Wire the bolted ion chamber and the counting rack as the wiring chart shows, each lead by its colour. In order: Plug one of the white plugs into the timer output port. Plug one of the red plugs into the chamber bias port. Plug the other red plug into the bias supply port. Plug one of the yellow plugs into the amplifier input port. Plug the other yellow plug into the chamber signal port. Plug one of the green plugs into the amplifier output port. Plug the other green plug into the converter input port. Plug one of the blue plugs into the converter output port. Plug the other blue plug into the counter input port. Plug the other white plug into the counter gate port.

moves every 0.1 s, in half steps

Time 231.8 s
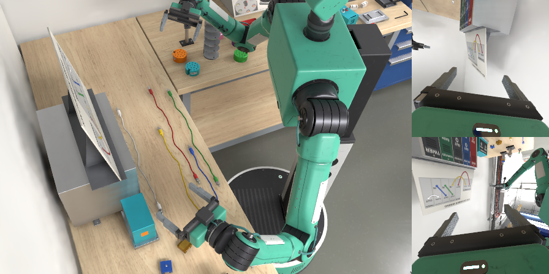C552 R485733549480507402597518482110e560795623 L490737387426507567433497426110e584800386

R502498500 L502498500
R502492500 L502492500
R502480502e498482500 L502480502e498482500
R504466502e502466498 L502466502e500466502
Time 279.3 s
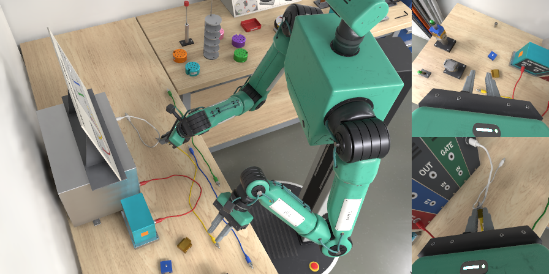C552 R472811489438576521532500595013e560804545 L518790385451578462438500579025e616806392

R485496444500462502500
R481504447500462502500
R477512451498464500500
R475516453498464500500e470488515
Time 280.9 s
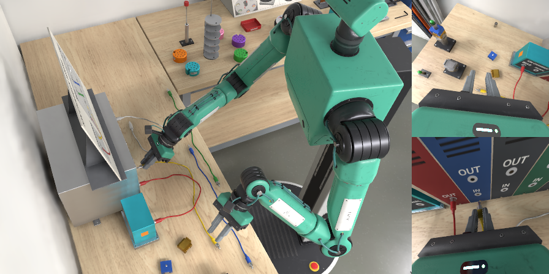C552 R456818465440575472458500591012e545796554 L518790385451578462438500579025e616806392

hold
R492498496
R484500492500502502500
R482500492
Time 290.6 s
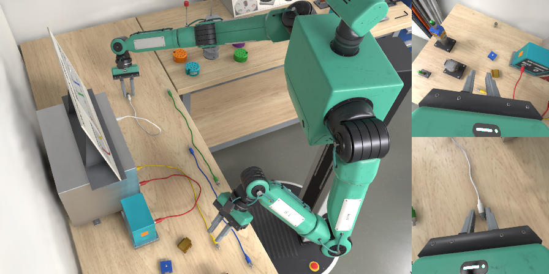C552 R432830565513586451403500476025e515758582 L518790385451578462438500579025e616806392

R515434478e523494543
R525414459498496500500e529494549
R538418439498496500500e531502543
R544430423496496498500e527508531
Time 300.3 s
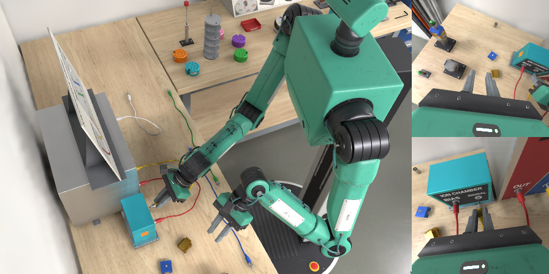C552 R471818426438574474460499592012e556800516 L518790385451578462438500579025e615806392

R486498496
R486496498498500502500
R486498496
R486500496
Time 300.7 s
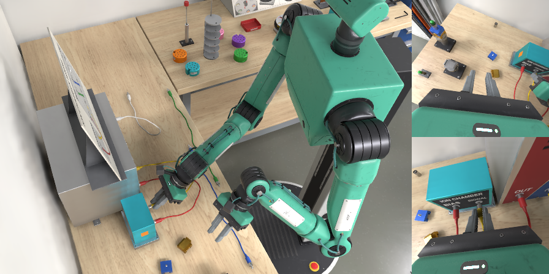C552 R468818425438574473460500592012e554799514 L518790385450578462438500579025e615806392

R482498494500500500500e476486497
R480498491e468484501
R480500493
R490500496
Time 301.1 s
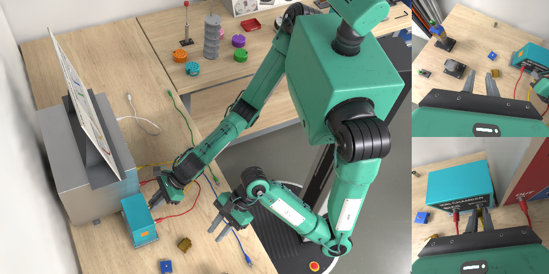C552 R467818424439575474460500592012e550797514 L518790385450578462438500579025e615806392

R496498500e492500508
R504498502e490500516
R504498504
R506498504
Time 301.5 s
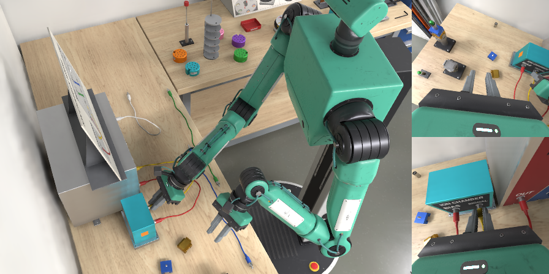C552 R467818424438574473460500592012e549797516 L518790385451578462438500579025e615806392

hold
hold
hold
R504498502500500500513
hold
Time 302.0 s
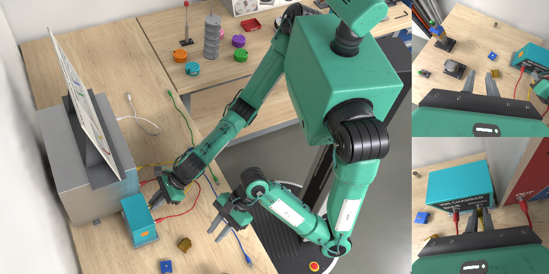C552 R467818424438574473460500592023e549797517 L518790385451578462438500579025e616806392

R508492506
R516484510500498500500
R528476517500490500500
R539470523500480500500
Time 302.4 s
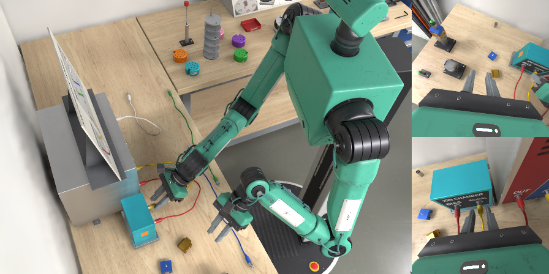C552 R470815426439574472457500590025e550798519 L518790385451578462438500579025e616806392

R547468527500470500500
R549472531502466500500
R549476533502464500500
R551480535502462500500
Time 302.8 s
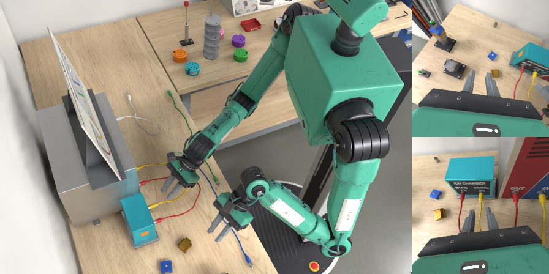C552 R480810432447574459438499578025e550800532 L518790385450578462438500579025e616806392

R551482537502462498500
R551486537500462498500
R551488539500460500500
R553492541502462500500
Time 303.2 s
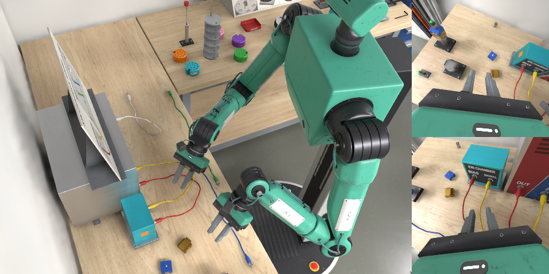C552 R491807439461575447418499558025e549799547 L518790385450578462438500579025e616806392

R553494541502462500500
R553496541500462498500
R553500541500462498500
R553504541502462500500
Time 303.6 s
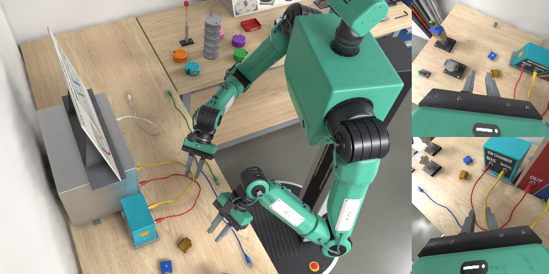C552 R502806448477576439406499533025e548796563 L518790385450578462438500579025e615806392

R553508541502462500500
R551510541502462498500
R551518539500462498500
R549524535500462500500
